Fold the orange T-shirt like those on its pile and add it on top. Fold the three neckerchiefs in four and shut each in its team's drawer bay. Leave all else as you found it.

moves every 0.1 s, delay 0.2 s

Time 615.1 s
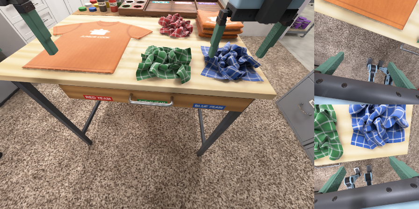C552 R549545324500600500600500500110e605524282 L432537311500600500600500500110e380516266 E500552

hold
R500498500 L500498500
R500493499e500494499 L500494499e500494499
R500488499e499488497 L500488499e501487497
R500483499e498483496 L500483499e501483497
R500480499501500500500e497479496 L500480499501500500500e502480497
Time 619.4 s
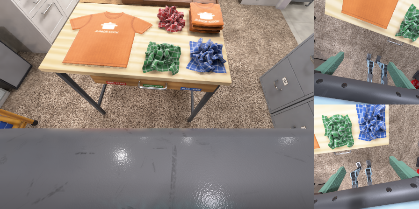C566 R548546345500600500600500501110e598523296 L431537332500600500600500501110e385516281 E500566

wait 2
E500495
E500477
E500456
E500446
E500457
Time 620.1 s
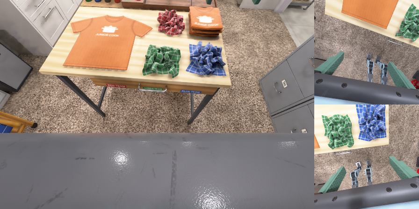C563 R548546345500600500600500501110e598524295 L431538331500600500600500501110e385517280 E500563

hold
hold
hold
hold
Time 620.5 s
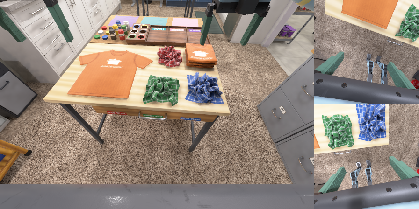C553 R548549342500600500600500501110e598527293 L431541329500600500600500501110e385520277 E500553

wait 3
B501501500
B502504499
B503508499
B505512498
B507515498
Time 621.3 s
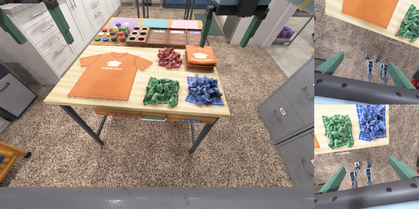C553 R548550342500600500600500501110e597527293 L431541328500600500600500501110e384520277 E500553

B509518497
B510521497
B511524496
B512526496
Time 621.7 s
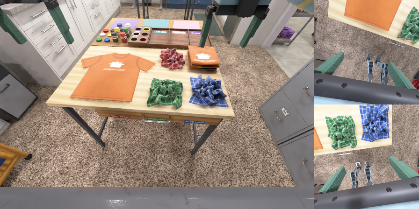C553 R548550342500600500600500501110e597527293 L431541328500600500600500501110e383520278 E500553

B514529496
B515531496
B516533495
B516535495
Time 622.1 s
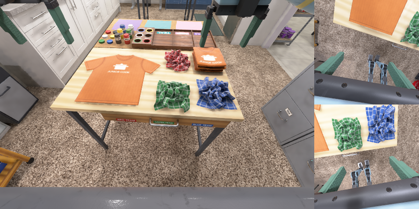C553 R548550342500600500600500501110e596527294 L431541328500600500600500501110e383520278 E500553

B517536494
B518537494
B518538494
B518538495
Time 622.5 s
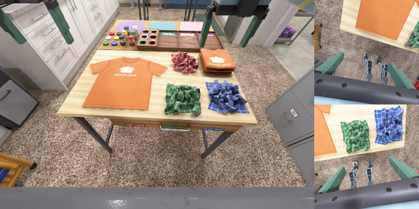C553 R548549342500600500600500501110e596527294 L431541328500600500600500501110e383520278 E500553

B518538494
B518538494
B518538494
B517537495
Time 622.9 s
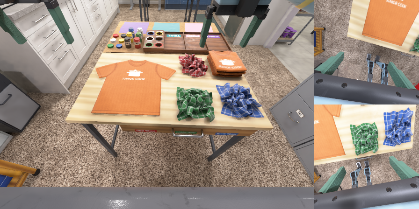C553 R548550342500600500600500501110e596527294 L431541328500600500600500501110e383520278 E500553

B517535495
B516534495
B515532495
B514531495
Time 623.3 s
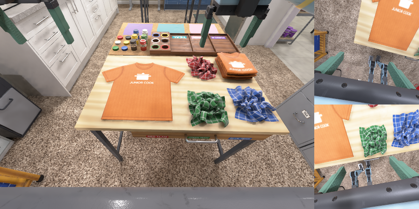C553 R548550342500600500600500501110e597527294 L431541328500600500600500501110e383520278 E500553

B513528496
B512525496
B511523497
B510520497
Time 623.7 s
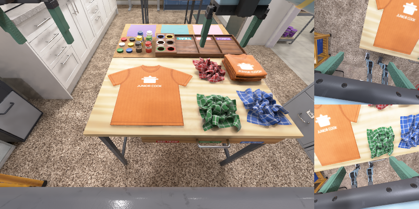C553 R548550342500600500600500501110e597527293 L431541328500600500600500501110e384520278 E500553

B508517497
B506513498
B504510499
B503506499
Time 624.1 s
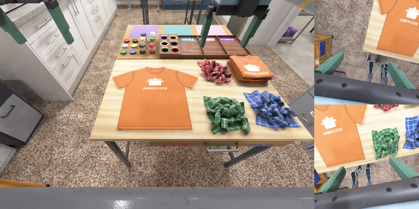C553 R548550342500600500600500501110e598527293 L431541328500600500600500501110e384520277 E500553

B502503499
hold
hold
hold
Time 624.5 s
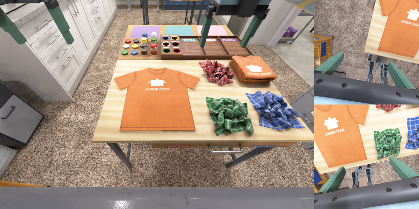C553 R548550342500600500600500501110e598527293 L431541328500600500600500501110e385520277 E500553

hold
hold
R496510493500492500493e507499497 L508513499500508500493e498499498
R492520486500484500487e512497493 L517526496500516500487e498497497
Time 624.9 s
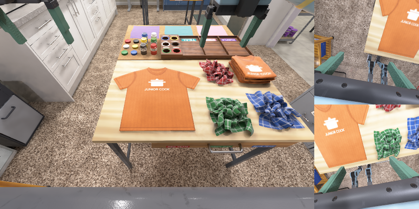C553 R548550342500600500600500501110e598527293 L431541328500600500600500501110e385520277 E500553

R492524485500481500500e513496493 L521531495500519500500e499498498
R493525486500481500493e511498494 L521531494500519500493e501502502
R494525487500481500500e510503495 L521530494500519500500e502507504
R494527487499481500493e508511498 L519531494500519500493e503512506
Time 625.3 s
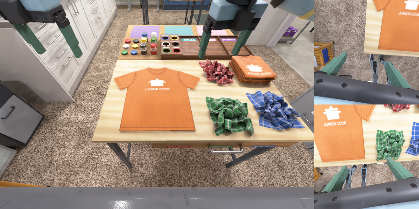C553 R545558337500600500597500524091e603526290 L438552327500600500598500478091e384520277 E500553

R493526487499481500500e506514499 L518530495500519500500e503514507
R492524488500481501494e505512499 L518527495500519499494e504511507
R493525488500481500500 L517530495500519499500
R495525489500481500493 L515531495500519500493
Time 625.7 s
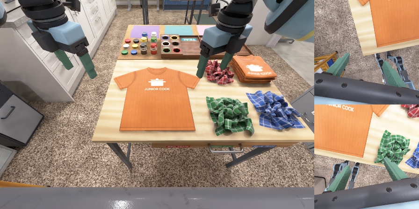C553 R542569331500600500586500551078e606531290 L446565325500600500587501451078e386525280 E500553

R495524490500481500500 L514530495500519500500
R494525490500481500493 L513529495500518500493
R494525490500481500500 L512528495500518500500
R495525491500481500493 L510526495500519500493
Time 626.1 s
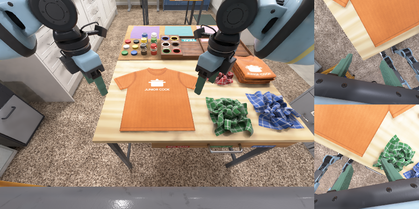C553 R540581326500600500568500573064e607538290 L453579323500600500570500428064e388532283 E500553

R496525493500481500500 L510527495500519500500e504510504
R497525494500481501494 L509527497500519500494e504510504
R499525495500481500500e502510499 L508527498500519500500e504512504
R499524495500482500500e501508499 L507527497500518500500e504513503
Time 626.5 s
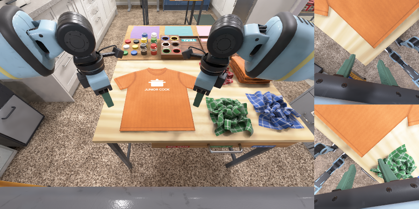C553 R538592323500600500544500590051e608543290 L458591321500600500546500411051e390537285 E500553

R499523495500487500500 L506525497500513500500e502512502
R500524495500491500500 L505525497500509500500e503512502
R500525496500493500500 L505526497500507500500e503512502
R499524497500494500496 L506525498500506499496
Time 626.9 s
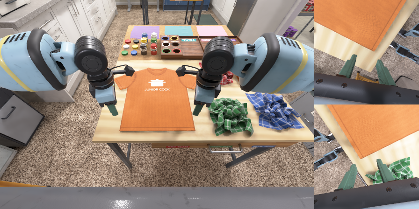C553 R537601321500600500523500597050e608546289 L460601320500600500526500403050e391541286 E500553

R498524497500493500500 L505526498500506500500
R499523499500493500500 L504525498500507500500
R499525499500493500500 L503524499500507500500
R499525499500493500500 L501524499500507500500
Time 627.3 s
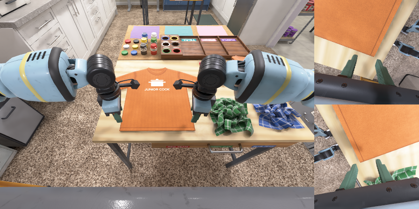C553 R537613319500600500511500599046e608553289 L463613318500600500514500401046e394548287 E500553

R500524499500494500500 L501524499501507500500
R500522500500494500503 L500522499501506500500
R500513500 L500514499500504500503
R500505499
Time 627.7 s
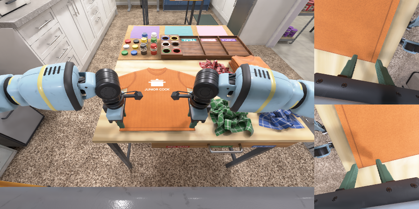C553 R537624319500600500501500600046e607558288 L464624318500600500503500400046e395553287 E500553

R500500500500500500495 L500500500500500500497
hold
hold
R500500500
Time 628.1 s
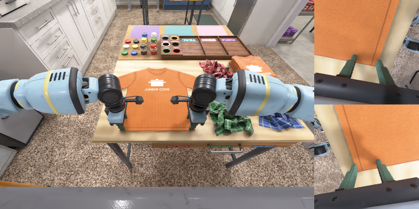C553 R537626319500600500498500600044e606559288 L464626318500600500501500400049e395554287 E500553

L500500500500500500505
hold
hold
R500502500 L500502499
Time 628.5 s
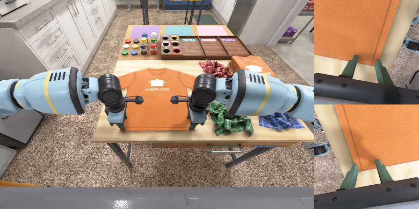C553 R537626319500600500499500600044e606559288 L464626318500600500501500400044e395554287 E500553

R500504500e500499501 L501504499
R500506500e500499501 L501505499e501499501
R500506501 L500506499
R500506500 L500505500
R500505500 L500505499
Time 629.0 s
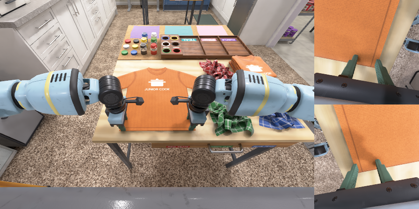C553 R537627318500600500499500600044e606558288 L464628317500600500501500400044e395554287 E500553

R500505500 L500505499
hold
hold
R500505500500500500495 L500505499500500500495
hold
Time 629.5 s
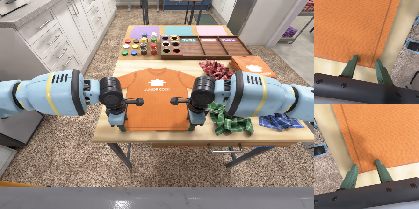C553 R537628319500600500499500600044e606559289 L464628318500600500501500400044e396554288 E500553

hold
hold
R500505499500500500495 L500505500500500500495
hold
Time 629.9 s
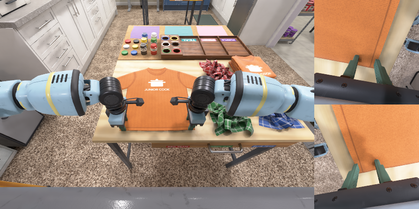C553 R537628319500600500499500600040e606559289 L464628317500600500501500400039e396554288 E500553

R500505500500500500497 L499505501
hold
R500505500500500500497 L499505501500499500495
hold
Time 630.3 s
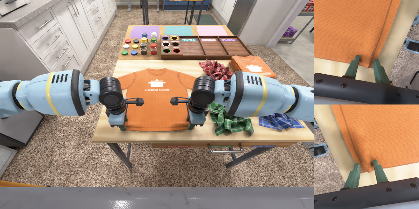C553 R537628319500600500499500600033e606559289 L464628317500600500501500400035e395554288 E500553

L499505500500500500497
hold
R500505500500500500494 L499505500500500501497
hold
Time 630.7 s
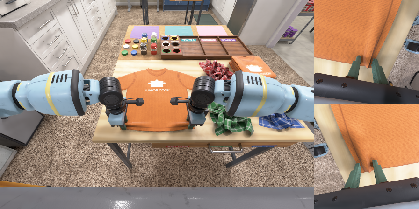C553 R537628319500600500499500600030e606559289 L464628317500600500501500400028e395554288 E500553

L499505500500500500497
hold
R500505500500500500495 L499504501500500500497
hold
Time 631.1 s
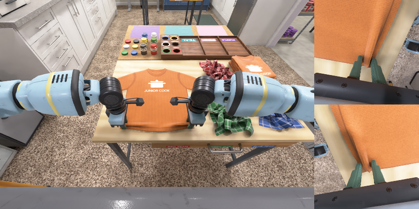C553 R536628319500600500498500600025e606559289 L464628317500600500501500400023e395554288 E500553

hold
hold
R501505501500500500495 L500504501500500501495
hold
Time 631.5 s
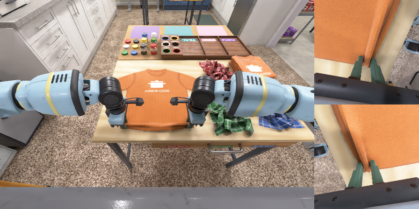C553 R536628319500600500498500600020e606559289 L464628317500600500501500400020e395554288 E500553

R501505501500500500497 L499504501500500500497
hold
R501505500500500499497 L499504500500500500497
hold
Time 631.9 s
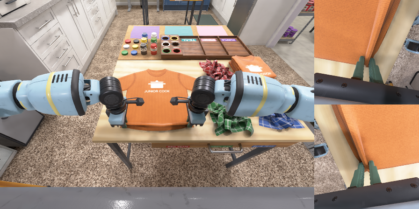C553 R536628319499600500498500600014e606559289 L464628317500600500501500400013e396554288 E500553

R501505500500500500497
hold
R501504500500500500497 L499504501500500500497
L499504501500500500497
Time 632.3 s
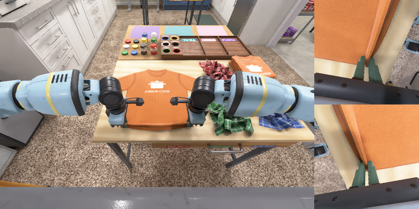C553 R536628319500600500498500600009e606559289 L464628317500600500501500400011e395554288 E500553

R501504500500500499503
L499504500500500501497
R501504500500500500495
hold
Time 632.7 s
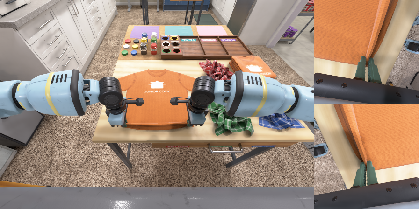C553 R536628319500600500498500600005e606559289 L464628318500600501501501400004e395554288 E500553

hold
hold
L499504500499500500490
hold
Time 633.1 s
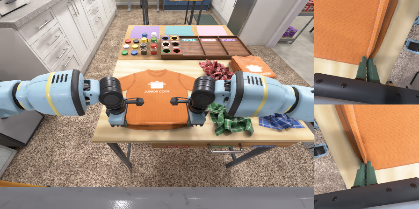C553 R536628319500600501498499600004e606559288 L464628318500600501501501400004e396554288 E500553

hold
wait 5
R501498501 L498499501
R500492501 L498493503
R499487502 L499487504
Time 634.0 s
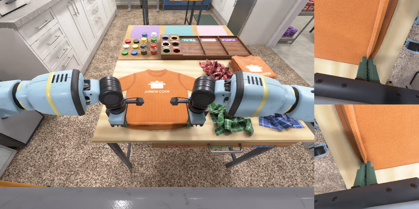C553 R537628319500600500498500600004e606559288 L464628318500600500501500400003e395554287 E500553

R498485503 L499484503
R497484504 L499482504
R497483506 L499481505
R497481507 L499480506
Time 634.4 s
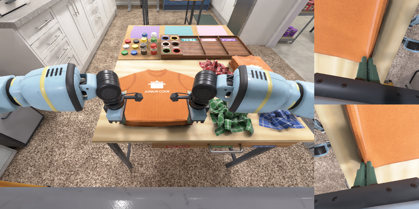C553 R536621320500600500498500600004e606556289 L463621319500600500501500400003e395551287 E500553

R497478508 L498479508e500486501
R497476510 L497478510
R496475512 L496476512
R496472514 L496473514
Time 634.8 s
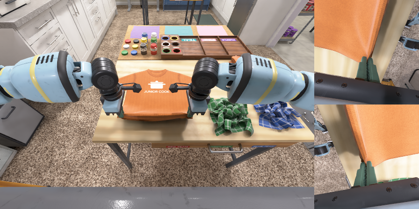C553 R534612324500600500498500600004e604552291 L462612323500600500501500400003e394546288 E500553

R496470515e491483507 L495470516
R496469515e490482506 L495469515
R496469515e489484506 L495468514
R496468515e490483505 L496467513
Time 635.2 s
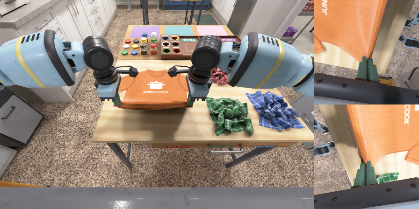C553 R533601329500600500498500600004e602546292 L460601328500600500501500400003e395542288 E500553

R497472512 L497471510
R498470509 L498469509
R499473505 L498472506
R499472503 L498472504e502484499
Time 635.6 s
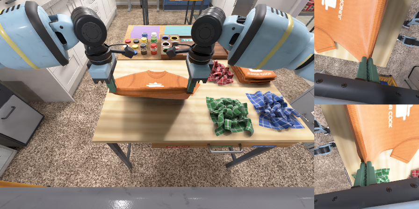C553 R531587335500600500498500600004e597540295 L459587333500600500501500400003e396536288 E500553

R500472502 L499473501
R499471501 L500472500
R499471501 L500472499
R499470500 L499470500
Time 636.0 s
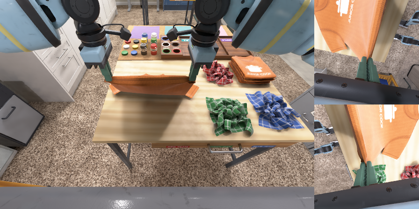C553 R531574337500600500498500600004e595533295 L458574335500600500501500400003e398529289 E500553

R499470499e495482499 L498471501e502493499
R499471498e495477497 L499470501e505484499
R499473499e495475496 L500472501e506481498
R499472500e494478496 L501471500e506483498
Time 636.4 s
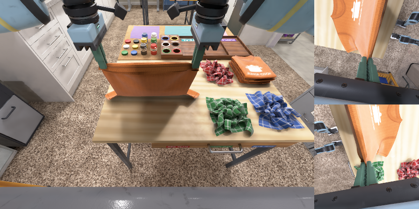C553 R530560336500600500498500600004e593524295 L458560335500600500501500400003e399523288 E500553

R499474500e493479496 L500474500e506482497
R499475500e494478495 L499475500e505479495
R500478500e494482496 L499478499e504484496
R500480500e495483495 L500481499e504489498
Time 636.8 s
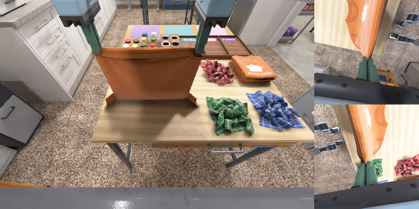C553 R530549336500600500498500600004e591516293 L458549335500600500501500400003e401516287 E500553

R500483499e495483494 L500483500
R500483498e496486495 L499484500
R500485497e497491497 L499485498e502487496
R500485495 L500484496e502482493
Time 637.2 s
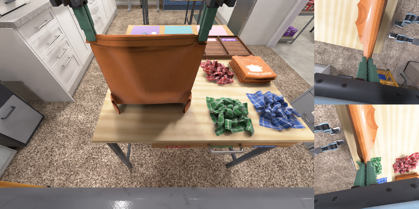C553 R530540335500600500498500600004e588507290 L457540334500600500501500400003e404510285 E500553

R500486493 L501486494e501486494
R499486492 L501486491
R499487491 L500486490
R499488489 L500488489
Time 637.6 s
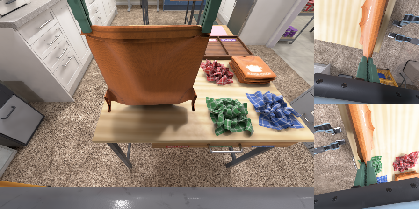C553 R530534333500600500498500600004e588505289 L458534332500600500501500400003e404505283 E500553

R500487487 L501488488
R500487486 L500489486
R500488485 L500490485
R500489484 L500490484
